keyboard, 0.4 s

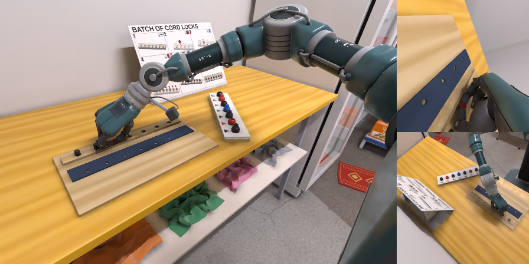R -221 353 486, -34 90 28, -64 0 -77, 2, tips 18 34 106, 18 57 107, 7 44 67, -10 41 60, -21 40 54. Base. Camera 367, 2 53 84, 100 -4 0

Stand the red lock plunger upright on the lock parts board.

> r7 k1 x2 index 0 1 0 ring -1 0 0
